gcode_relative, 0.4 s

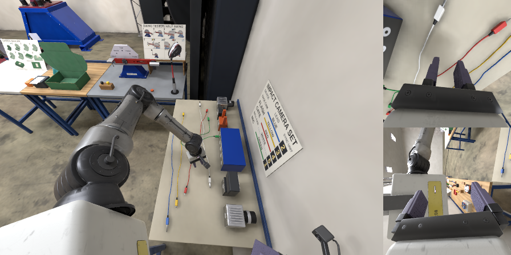R 307 -11 1275, -60 78 -19, 34 4 -94, 94. L 346 381 897, 7 -20 -98, -100 -2 -7, 34. Base. Head 69 52. Camera 187 70 1664, 22 58 -78, 93 -36 0

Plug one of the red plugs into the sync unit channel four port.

T2 G91 G1 X-55.0 Y-46.1 Z-4.5 A-0.2 B1.6 C-16.6 S33.7
